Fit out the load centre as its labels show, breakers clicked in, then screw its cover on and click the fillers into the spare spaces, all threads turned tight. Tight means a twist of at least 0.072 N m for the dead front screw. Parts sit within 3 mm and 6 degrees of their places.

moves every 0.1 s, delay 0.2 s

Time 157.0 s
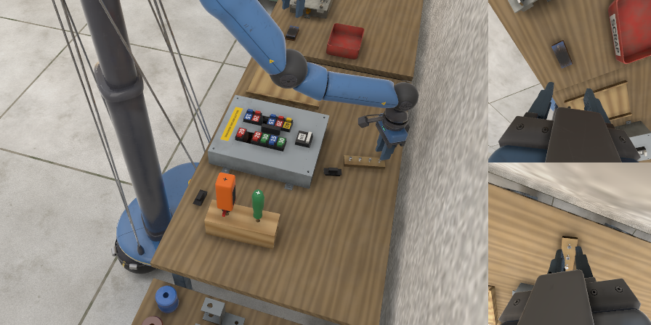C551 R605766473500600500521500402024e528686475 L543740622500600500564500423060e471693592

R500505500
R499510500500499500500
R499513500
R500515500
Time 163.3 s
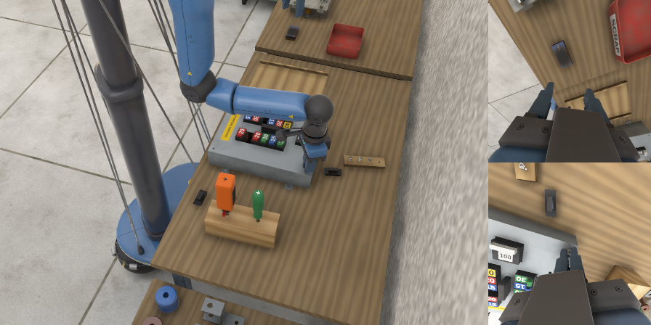C551 R547760454500600500521500402008e470702478 L543740622500600500564500423060e471693592

hold
hold
R500500500
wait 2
R500503500
R500507500
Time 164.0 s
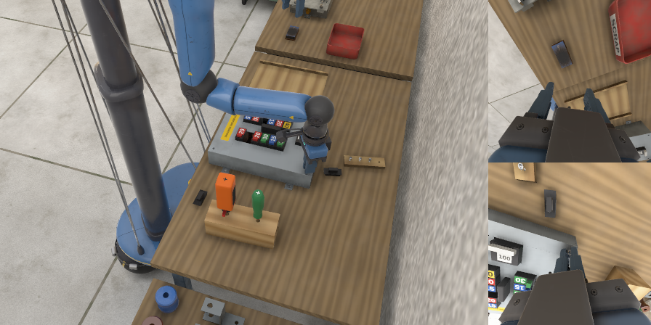C551 R547760454500600500521500402008e471702478 L543740622500600500564500423060e471693592

R500506500
R500504500500500500516
hold
hold
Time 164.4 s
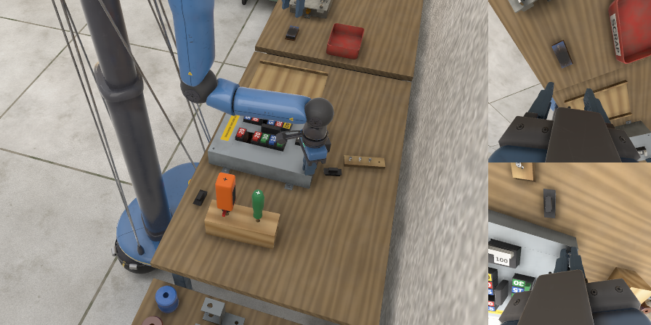C551 R547762454500600500521500402008e471702478 L543740622500600500564500423060e471693592

hold
hold
hold
R500498500
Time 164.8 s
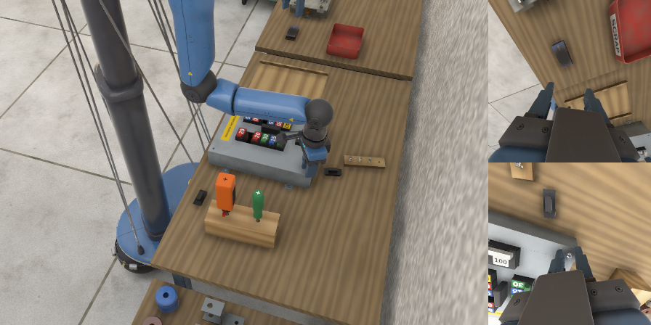C551 R547763454500600500521500402024e471702478 L543740622500600500564500423060e471693592

R500492500
R503485501
R516484506
R530487512
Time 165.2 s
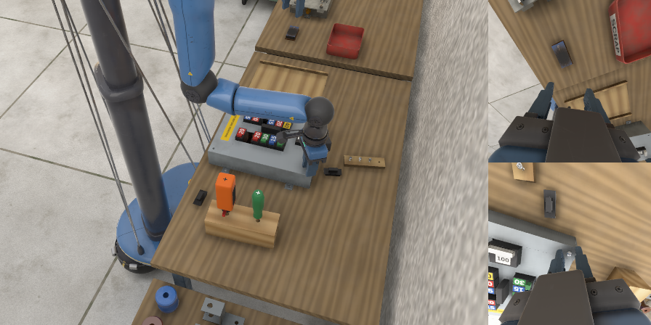C551 R547759454500600500521500402024e471702478 L543740622500600500564500423060e471693591

R541495516
R547504518
R549509520
R549511520
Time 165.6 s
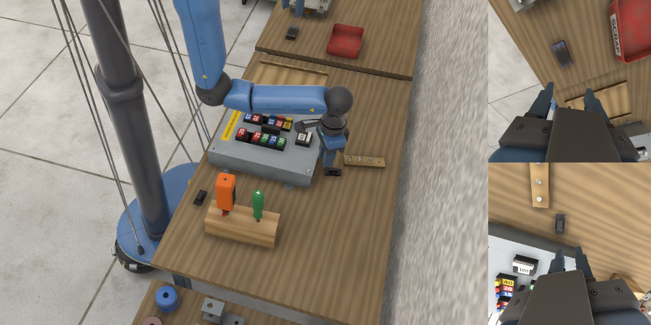C551 R564757461500600499521500402024e486702475 L543740622500600500564500423060e471693591

R548511519
R546511518
R540509516
R533507513
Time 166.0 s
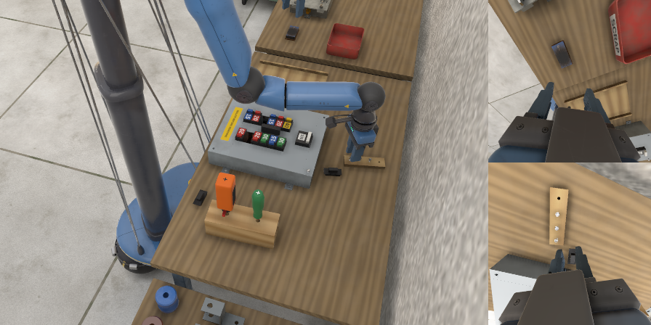C551 R586762469499600499521500402024e507697475 L543740622500600500564500423060e471693591

R523506509
R514506505
R506504502
hold
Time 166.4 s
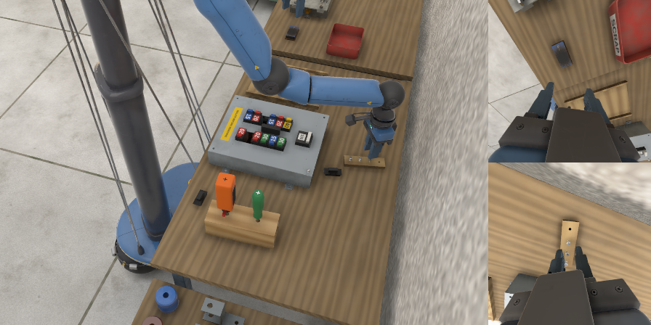C551 R597766474499600500521500402024e519692476 L544740622500600500564500423060e471693591

hold
hold
hold
R500505500
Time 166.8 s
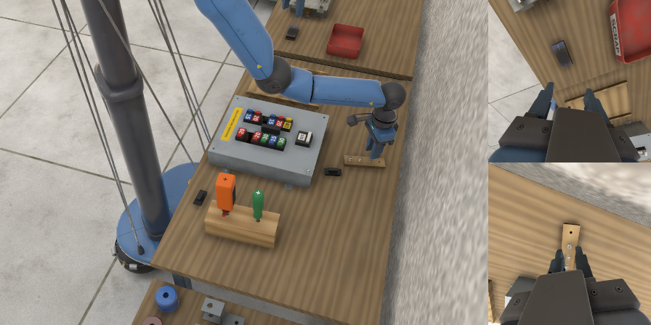C551 R597766474500600500521500402024e519691476 L543740622500600500564500423060e471693591

R500510500
R500513500
R500514500
R500513500
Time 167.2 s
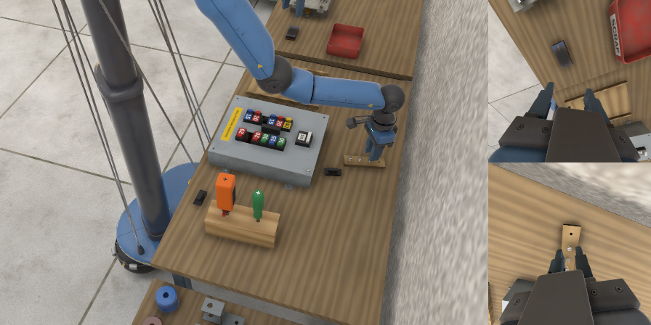C551 R597770474500600500521500402024e520691476 L543740622500600500564500423060e471693592

R500509500500500500476
R500504500
R500501500
hold
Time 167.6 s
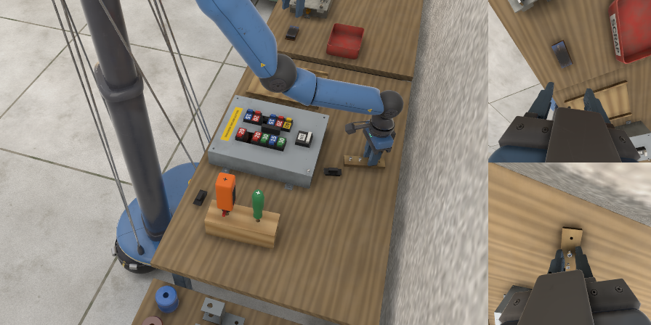C551 R597774474500600500521500402024e522690476 L543740622500600500564500423060e471693592

R500500500
hold
hold
hold
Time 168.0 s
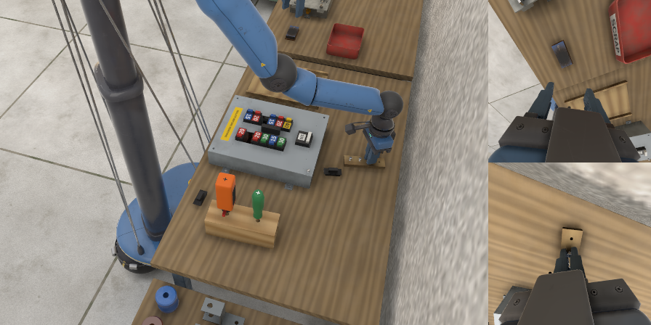C551 R597774474500600500521500402008e522690476 L543740622500600500564500423060e471693592

hold
R499492500
R498483501
R493478508
R485477516
R476478526
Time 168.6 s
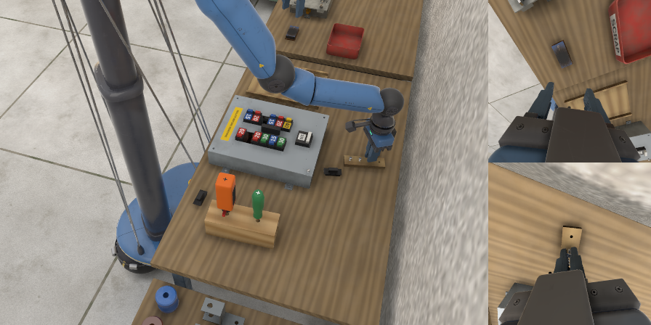C551 R597769475500600500521500402008e518692476 L543740622500600500564500423060e471693592

R469480533
R466481536
R466481537501500500500
R466482536
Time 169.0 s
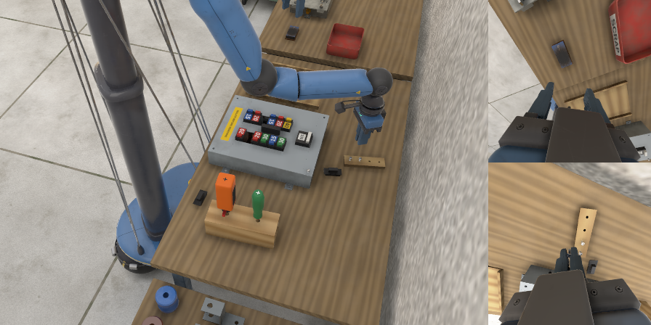C551 R585760487500600499521499402008e504698480 L543740622500600500564500423060e471693591

R467485535
R471492531
R476499526
R484504518
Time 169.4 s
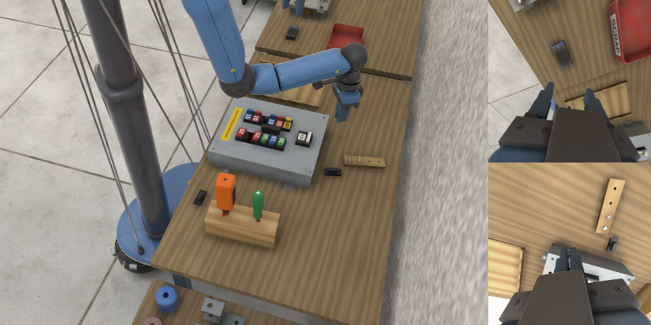C551 R571753502501600500521500402008e493701482 L543740622500600500564500423060e471693591

R490506511
R495504505
hold
R500500500
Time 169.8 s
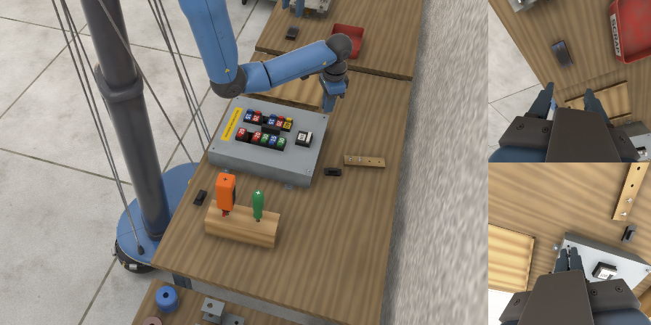C551 R564754509500600500521500402008e489701482 L543740622500600500564500423060e471693592

hold
hold
R500503500
R500506499
R500508499
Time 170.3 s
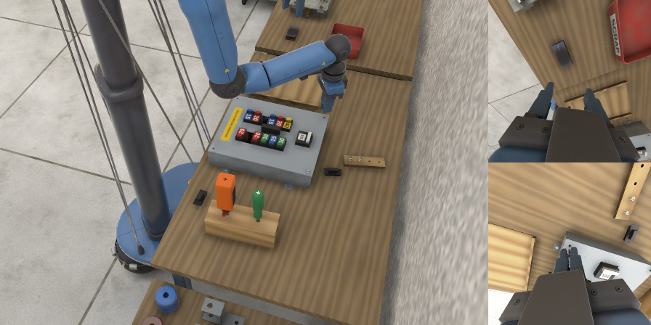C551 R564755509500600500521500402008e489701482 L543740622500600500564500423060e471693591

R500510500
R500510500
R500508500
R500504500
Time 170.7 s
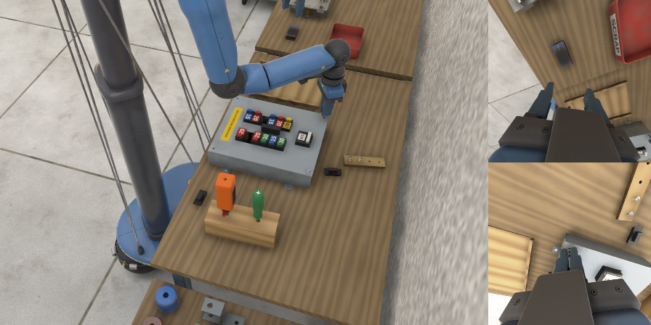C551 R564759509500600500521500402008e489701482 L543740622500600500564500423060e471693591

hold
hold
hold
R499502500
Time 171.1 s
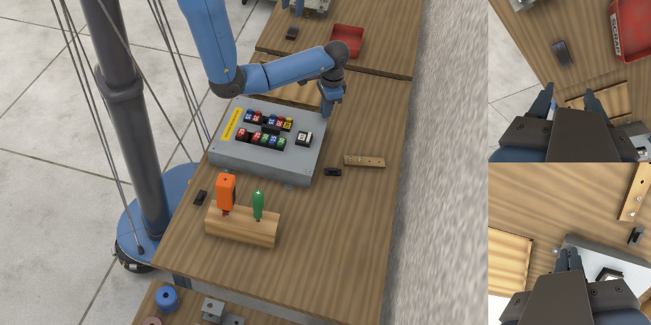C551 R564759509501600500521500402008e489701482 L543740622500600500564500423060e471693591

R499500501
R498500500
hold
R499500499
